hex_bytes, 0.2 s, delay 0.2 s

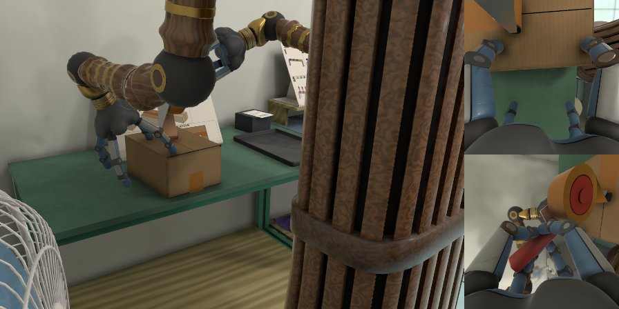R -125 152 1128, -86 41 -32, 52 68 -53, 17, tips 0 -18 175, 16 -13 174, 0 19 175, -17 13 173. L -259 390 1076, 35 90 26, 93 -30 -22, 192, tips 0 107 178, 104 -2 179, 0 -105 179, -105 0 179. Base. Camera 1296, 0 33 94, 100 -1 0

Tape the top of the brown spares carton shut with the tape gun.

76F8A87BE800800800FC88008008008008008008008008008008008008008008008008008000928007F180380B8107FB800800800800800800800800800
